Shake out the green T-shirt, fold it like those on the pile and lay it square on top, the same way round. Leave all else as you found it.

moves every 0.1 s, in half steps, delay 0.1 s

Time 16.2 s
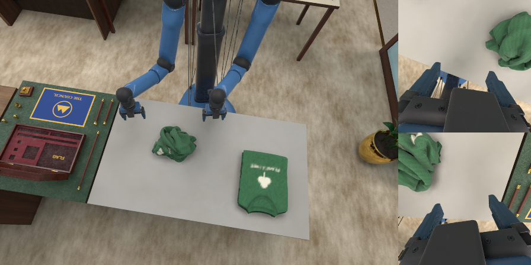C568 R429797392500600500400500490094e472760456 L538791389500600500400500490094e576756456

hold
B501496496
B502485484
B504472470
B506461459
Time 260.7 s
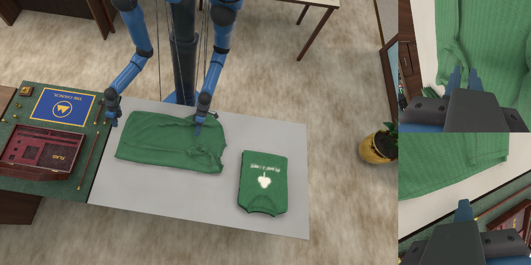C568 R392834397489591459476457413000e441768488 L518830384484575435520567572026e552761494

R535500542 L526502575
R536500544 L525500573
R534500540 L521502562504500500500
R529502534 L519504549508498498500
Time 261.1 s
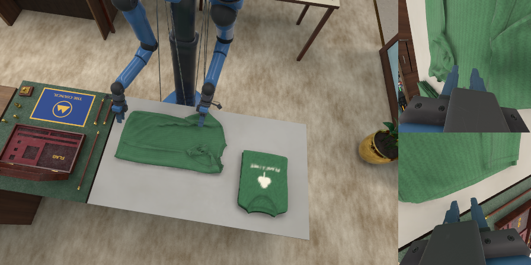C568 R400834407489590459477457413026e447765499 L524831400484575436520566573026e556754507

R523502528506498499500 L518506543516498496500
R522504527512498498500 L515510542525498495500
R521506525514496497500 L513512539529496495500
R518508524518496495500 L515512538529496495500
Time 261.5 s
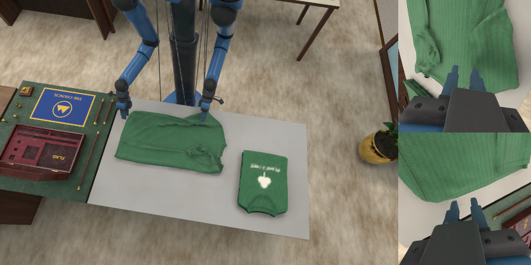C568 R405835413491593465478464409026e448764503 L527833409488585449520552583026e555752510

R518510524520496495500 L514514536528496493500
R517510522519496496500 L513516534528496493500
R516512521519496496500 L511518531529496495500
R515514519520496495500 L509518527529496495500
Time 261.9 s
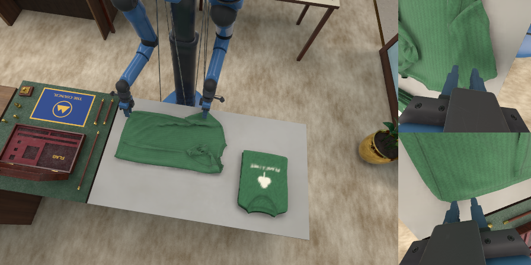C568 R409838418495598479480478405026e445765502 L530836417493595469519532593026e553754508

R514514517520496495500 L509518525528496493500
R511514515518494495500 L507518521528496493500
R507516512518494495500 L504518516527496494500
R505514509516496496500 L504516511525496495500
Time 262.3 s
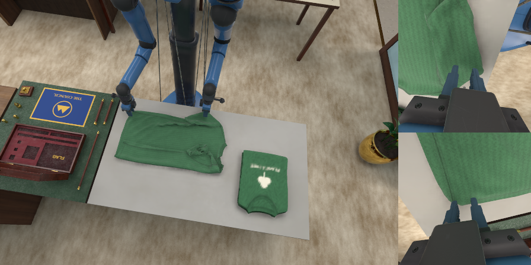C568 R412841422498600491482491402026e443766499 L531840421498599487517513598026e551756504

R503510505512498498500 L502512508519498496500
R502506503509498500500 L501510506512500498500
L501504502506500499500
hold
